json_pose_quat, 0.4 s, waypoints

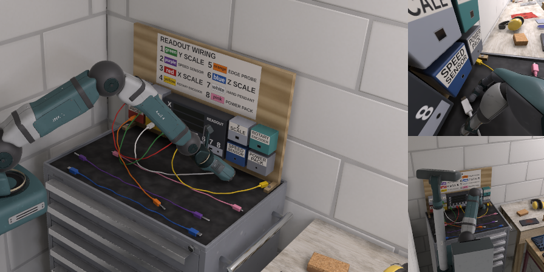R 728 -254 10, 64 36 -68, 17 -93 -33, 34, tips 6 -8 123, 20 43 118, 5 40 64. Base. Camera -689 -1315 1118, 68 56 -48, 66 -75 6
{"arm": {"position": [0.728, -0.254, 0.010], "rotation": [0.190, -0.916, -0.019, -0.353], "gripper": 0.034, "thumb": [0.006, -0.008, 0.123], "index": [0.020, 0.043, 0.118], "middle": [0.005, 0.040, 0.064]}, "base": [0.000, 0.000, 0.000]}

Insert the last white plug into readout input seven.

{"arm": {"position": [0.751, -0.204, 0.006], "rotation": [0.203, -0.915, -0.055, -0.344]}}
